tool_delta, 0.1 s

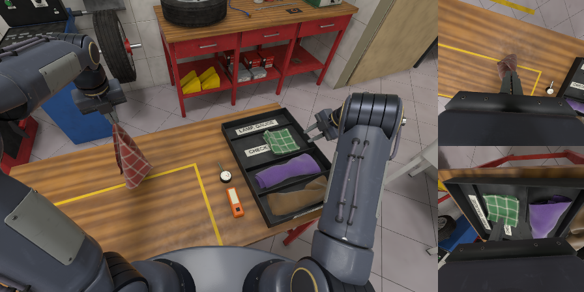R 372 638 549, -40 89 20, 31 34 -89, 30. L -314 431 436, -10 98 15, 87 2 49, 2. Base. Head 0 52. Camera 756, 0 79 61, 100 0 0

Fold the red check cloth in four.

R500500500 L489507483504503484498
